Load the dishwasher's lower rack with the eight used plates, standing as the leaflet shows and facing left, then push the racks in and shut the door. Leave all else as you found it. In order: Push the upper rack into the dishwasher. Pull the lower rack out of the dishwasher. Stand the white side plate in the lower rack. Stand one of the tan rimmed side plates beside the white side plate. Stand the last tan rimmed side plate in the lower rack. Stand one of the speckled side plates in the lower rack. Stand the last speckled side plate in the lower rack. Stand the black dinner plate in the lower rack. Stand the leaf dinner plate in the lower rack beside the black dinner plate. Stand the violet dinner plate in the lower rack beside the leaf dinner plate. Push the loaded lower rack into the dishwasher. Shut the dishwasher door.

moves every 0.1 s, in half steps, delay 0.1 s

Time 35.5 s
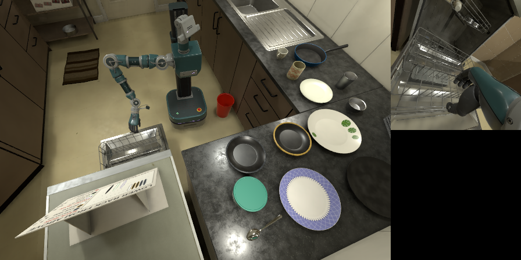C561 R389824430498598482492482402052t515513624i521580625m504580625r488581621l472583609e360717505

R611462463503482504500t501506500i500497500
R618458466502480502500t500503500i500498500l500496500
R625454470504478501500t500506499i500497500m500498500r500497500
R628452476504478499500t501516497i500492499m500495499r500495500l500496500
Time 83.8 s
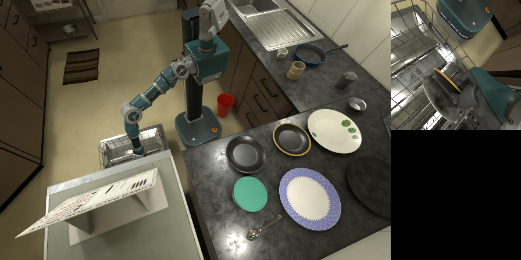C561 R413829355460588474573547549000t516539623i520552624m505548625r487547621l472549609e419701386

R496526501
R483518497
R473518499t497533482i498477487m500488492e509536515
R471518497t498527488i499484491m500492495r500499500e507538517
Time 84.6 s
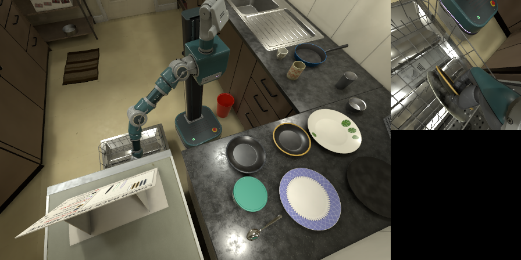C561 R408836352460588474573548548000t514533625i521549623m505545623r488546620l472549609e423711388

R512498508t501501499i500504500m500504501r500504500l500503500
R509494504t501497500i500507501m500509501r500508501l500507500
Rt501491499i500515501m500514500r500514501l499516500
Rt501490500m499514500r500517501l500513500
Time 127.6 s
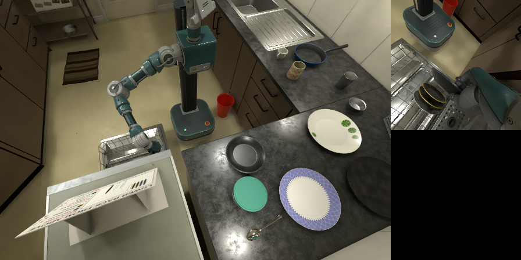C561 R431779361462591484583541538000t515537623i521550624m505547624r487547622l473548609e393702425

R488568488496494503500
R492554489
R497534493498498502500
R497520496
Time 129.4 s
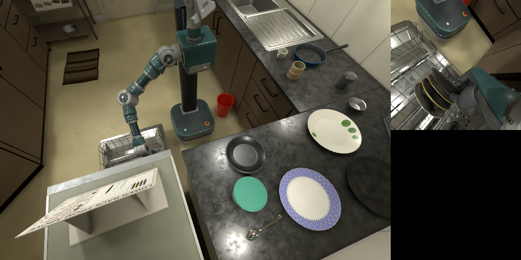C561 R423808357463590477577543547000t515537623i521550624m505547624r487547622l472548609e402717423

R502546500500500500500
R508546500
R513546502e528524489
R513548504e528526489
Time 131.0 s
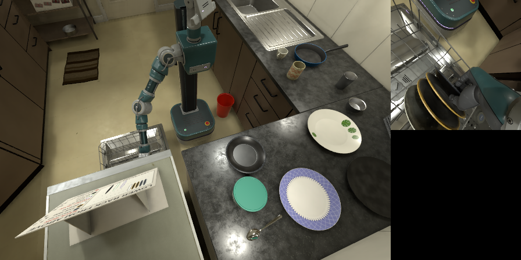C561 R423834357463590477577543547001t516533624i521551625m505548624r487548622l473549609e420731418

R509496506t500496500i500507500m500508501r500508500l499507500
Rt499489500i500513500m500516500r499519501l499515501
R502496502t499488501i500513501m499516501r500516500l500517501
Rt500493501i500510501
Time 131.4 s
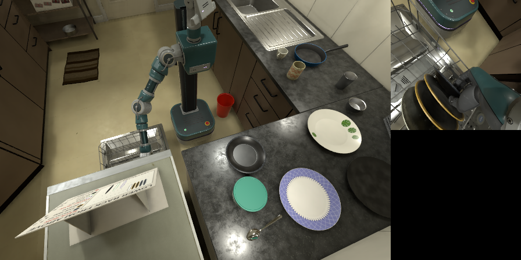C561 R425834357463590477577543547018t515527624i521561625m505559625r487561622l471560609e420731418

Rm499505501r501504499l501507500
Rt500501500m500502500
Rt500502500m500501500
hold
R500496500
hold
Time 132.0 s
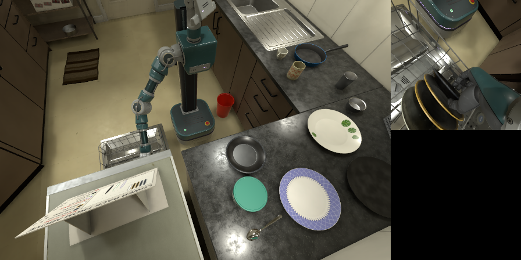C561 R425834357463590477577543547029t515523624i521567625m504568625r487568621l472570609e420731418

hold
hold
R501492504
R503484504
R503470504
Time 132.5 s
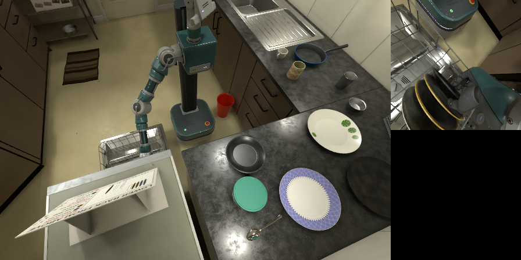C561 R425833357463590477577543547029t515524624i521567625m504568625r487568621l472570609e419731418

R507458505t500501500
R509446506t500502500
R514438508
R516426511502504498500
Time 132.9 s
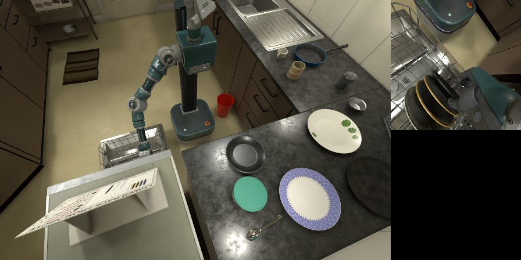C561 R426825358463590477577544547028t515524624i521567625m504568625r487568621l472570609e412727421

R523412516501506496500
R532392520503510493500
R541382525504512491500
R544376526506514489500e455434510
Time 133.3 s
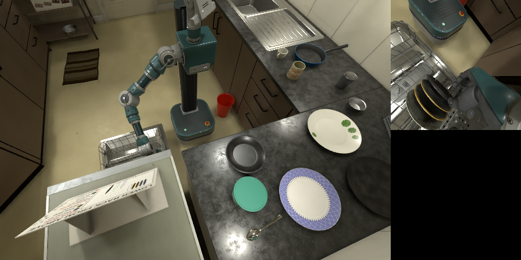C561 R432804362465591480581540543027t515526624i521568625m504568625r487568621l472570609e399714425

R544378530506516489500
R546376528506518487500
R551376525507518484500
R554378518507520482500
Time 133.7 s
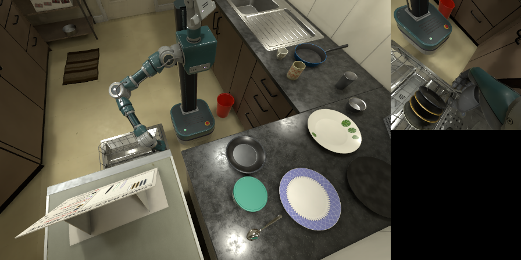C561 R440781367470594486587533536027t515526624i521568625m504568625r487568621l472570609e393704427

R556382516505522483500
R556384516505522481500
R558384516505522481500
R562384515503524481500
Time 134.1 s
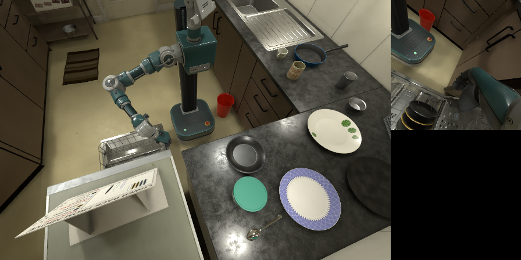C561 R452756371481598493595520523027t515526624i521568625m504568625r487568621l472570609e389694428

R567384512502526479500t500501500r500499500
R571386509502526479500
R574390504502526479500
R578394502500528478500
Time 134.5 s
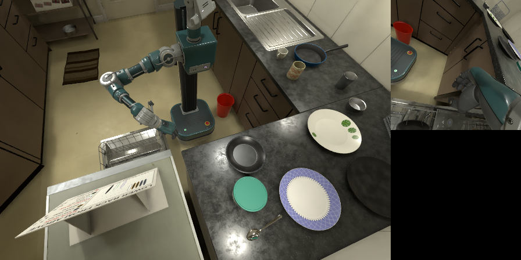C561 R466732374494600497600506506026t515526624i521568625m504568625r487568621l472570609e388689427

R579398497498530478500
R583404497498528480500
R587408496498528480500i500499500m500499500
R588412492496528480500e546514442
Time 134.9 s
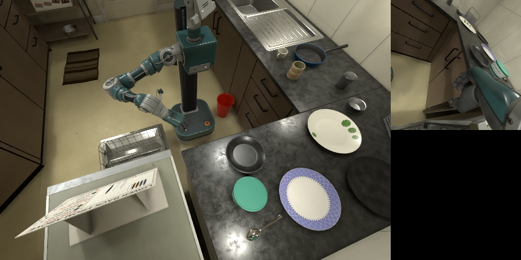C561 R483710373508600497599491485026t515527624i521568625m504568625r487568621l472570609e394694420

R589416487494530481500
R595418484494530479500
R602422481494530479500
R605432476492532479500
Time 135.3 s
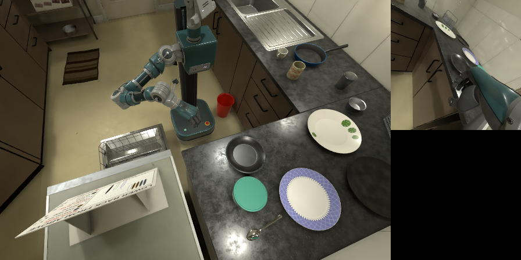C561 R503693370521597490591477465025t515527624i521567625m504567625r487568621l472570609e407696405

R605446474490532479500
R600468471488528478500
R594490468486526478500
R578516471486520482500
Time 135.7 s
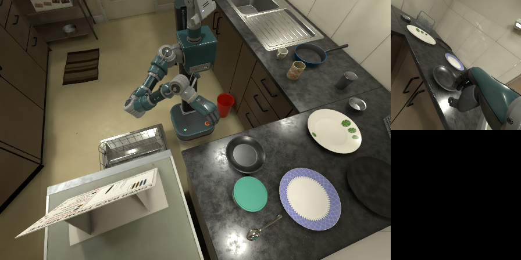C561 R525681364532592479577461449025t515527624i521567625m504567625r487568621l472570609e426696392

R561532476489514486500
R535534483492508489500
R519526492495504493500
R508514499495502497500
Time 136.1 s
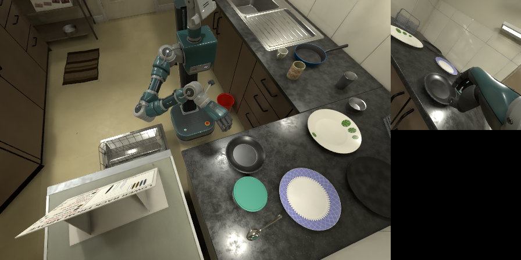C561 R539685358539586468566450444025t515527624i521567625m504567625r487568621l472570609e436703390

hold
hold
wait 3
R500502502
hold
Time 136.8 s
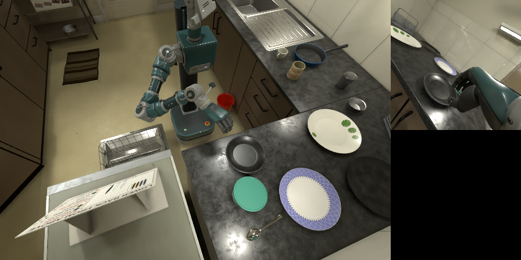C561 R540687358540585466565448445025t515527624i521567625m504567625r487568621l472570609e436705391

hold
R503498504
hold
R502504502
R507538495495500495500
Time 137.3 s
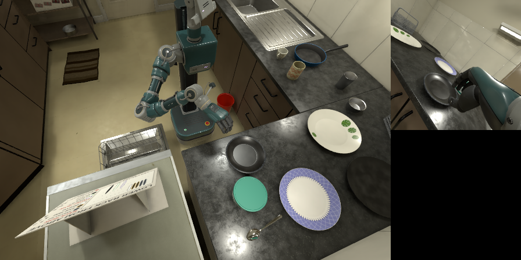C561 R540687358540585466565448445025t515527624i521567625m504567625r487568621l472570609e436705391

R514574487492500489500
R517594485489500486500
R517592483487500486500
R521576484490500492500
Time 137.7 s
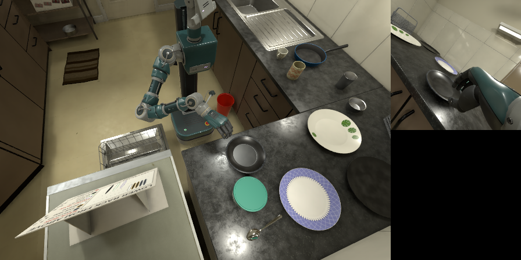C561 R542700355545581462561441447025t515527624i521567625m504567625r487567621l472570609e434715397

R525552483495500495500
R529530480
R529516480
R527508481
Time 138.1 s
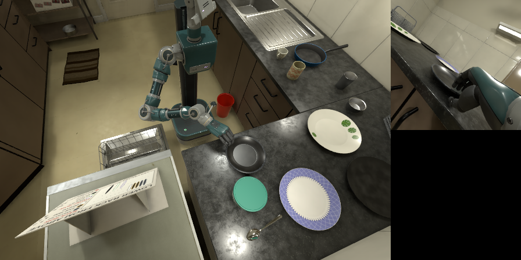C561 R547712350549577459558436450024t515528624i521567625m504567625r487567621l472570609e436724401

R527506479
R527504479t499496501
R525504481t499499501i500497500m500497500r500498500l500497500
R518504486t499497501i500495500m500495500r500495500l500495500
